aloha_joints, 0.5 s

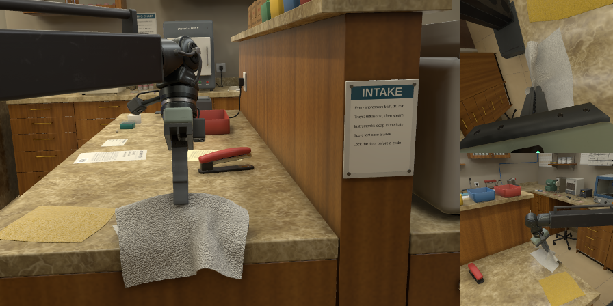R joints -59 333 -13 -111 56, 487 623 968, -1 -42 -91, -1 91 -42, 2. Torso joints 700. Camera 523 -134 1207, 6 98 -21, 100 -7 -3
[-1.030, 0.333, -0.230, -1.946, 0.981, 0.02, 0.700]

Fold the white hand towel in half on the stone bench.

[-1.046, 0.354, -0.196, -1.901, 1.008, 0.00, 0.700]
